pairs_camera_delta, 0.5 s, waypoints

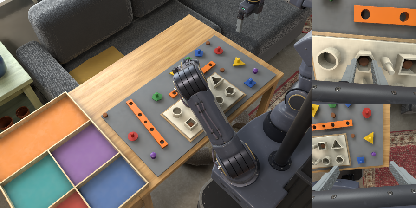R 409 -360 1350, 7 58 81, 75 -56 34, 110. L 160 -22 1453, 7 59 81, 76 -56 34, 31. Base. Camera 1233, -7 -58 -81

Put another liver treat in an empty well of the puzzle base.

R: position x=+0 y=+0 z=+0 | L: position x=-10 y=-16 z=-23 rotation rx=+0.3 ry=-0.3 rz=+0.2 grip=+11 | base forward=+0 left=+0 turn_left=+0.0
